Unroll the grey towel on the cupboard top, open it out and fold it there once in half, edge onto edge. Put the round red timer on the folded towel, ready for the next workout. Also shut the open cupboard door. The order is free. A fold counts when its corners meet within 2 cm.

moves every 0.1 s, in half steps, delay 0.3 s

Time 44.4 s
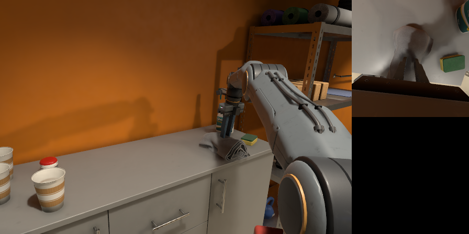C517 R569608522492599511583500556027e565523409

R500500500500500500491
R500502500500500500491
R500500500500500500492
R500498500500500500495
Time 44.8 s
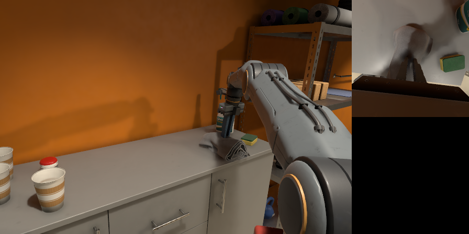C517 R569607522492599511583500556017e565523409

R500502500500500500495
hold
hold
hold
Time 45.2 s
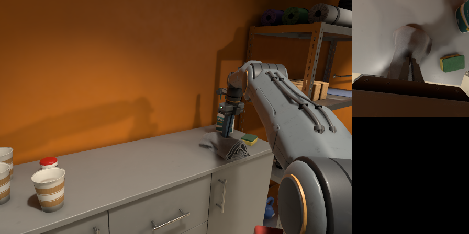C517 R569607522492599511583500556007e565523409

hold
R496474499502500498500
R494448499503500495500
R492434499505500493500
R494438499505500493500
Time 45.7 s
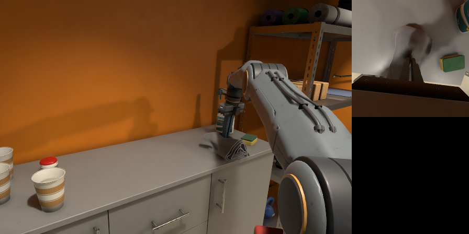C517 R569607522492599511583500556007e565523409

R492434497505498493500
R494440499503500494500
R496462499501500496500
hold
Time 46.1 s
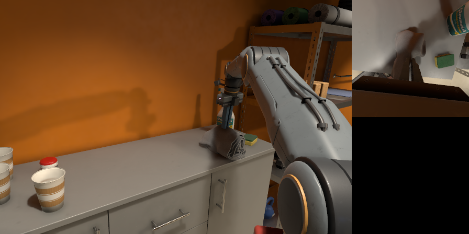C517 R567594521497599515583494556007e563513406

hold
hold
R500498500
hold
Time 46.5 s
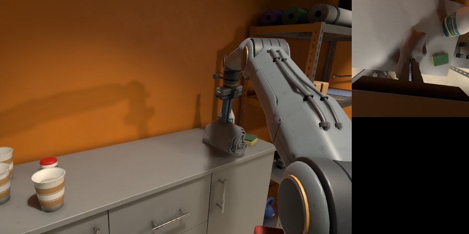C517 R567587521499599516582491556007e562507404

hold
hold
hold
hold
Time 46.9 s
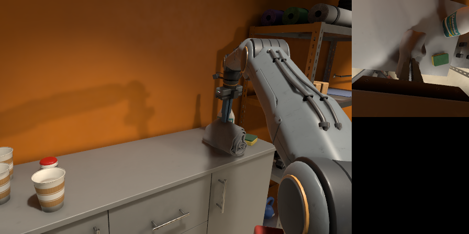C517 R567587521499599516582491556007e562508405

hold
hold
hold
hold
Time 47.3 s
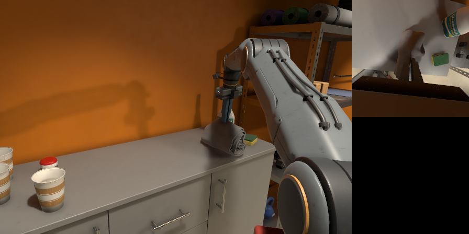C517 R567587521499599516582491556007e562508405

hold
hold
hold
hold
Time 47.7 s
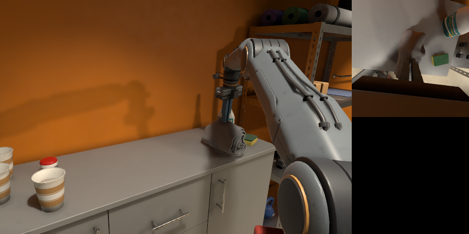C517 R567587521499599516582491556007e562508405

hold
hold
hold
hold
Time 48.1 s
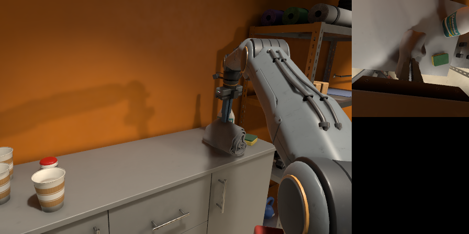C517 R567587521499599516582491556007e562508405

hold
hold
hold
hold
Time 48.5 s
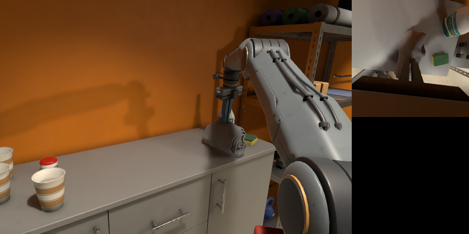C517 R567587521499599516582491556007e562508405

hold
hold
hold
hold
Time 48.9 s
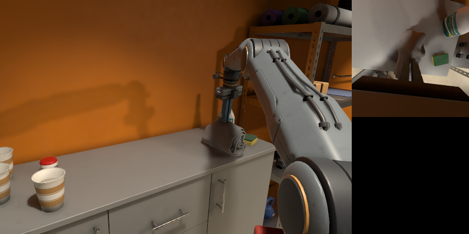C517 R567587521499599516582491556007e562508405

hold
hold
hold
hold
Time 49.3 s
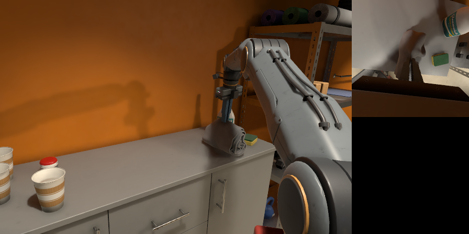C517 R567587521499599516582491556007e562508405

hold
hold
hold
hold
